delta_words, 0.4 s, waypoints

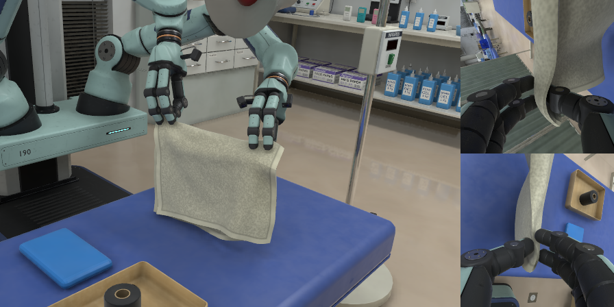R -125 328 1067, 7 84 -53, -47 -44 -76, 0, tips 0 -15 175, 15 6 178, -15 11 177. L 89 332 925, -18 45 -87, 26 88 40, 2, tips 0 15 177, 15 -11 179, -15 -8 178. Camera 569, 2 36 93, 100 -7 0

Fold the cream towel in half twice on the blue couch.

R right 39 down 52 away 64 tipnear 3 tipleft 2 close 1t500523488i500477488m500484492 L right 40 down 52 away 66 tipaway 6 ccw 1 tipright 4 close 2t500471485i500525488m500522489
